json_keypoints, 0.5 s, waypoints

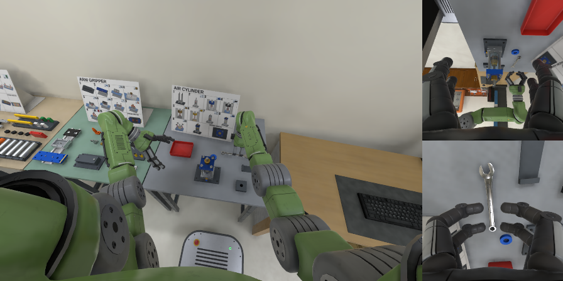R 603 -73 66, -1 0 -100, -100 6 1, 24, tips 18 -20 131, 18 20 130, -18 20 130, -18 -20 130. L 449 281 201, 0 -64 -76, 100 0 0, 126, tips 18 74 147, 18 -74 147, -18 -74 147, -18 74 147. Base. Camera 107 12 827, 58 8 -81, 14 -99 0
{"right": {"points": [604.8, -73.3, 186.3, 625.4, -74.3, 66.1, 581.3, -71.9, 66.6], "thumb": [18.4, -20.4, 130.9], "index": [18.4, 19.7, 130.2], "middle": [-18.4, 19.7, 130.2], "ring": [-18.4, -19.7, 130.3]}, "left": {"points": [449.8, 358.2, 293.1, 522.5, 280.6, 201.3, 376.4, 281.0, 201.5], "thumb": [18.4, 74.0, 146.6], "index": [18.4, -74.1, 146.5], "middle": [-18.4, -74.1, 146.5], "ring": [-18.4, 74.1, 146.5]}, "base": [0.0, 0.0, 0.000]}

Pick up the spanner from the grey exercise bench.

{"right": {"points": [612.0, -71.6, 180.2, 634.2, -71.5, 60.2, 589.9, -71.6, 60.1], "index": [18.4, 20.0, 129.8], "middle": [-18.4, 20.0, 129.8], "ring": [-18.4, -20.0, 129.8]}, "left": {"points": [449.9, 358.5, 292.9, 522.5, 280.8, 201.1, 376.4, 281.3, 201.4]}, "base": [0.3, 0.4, 0.000]}
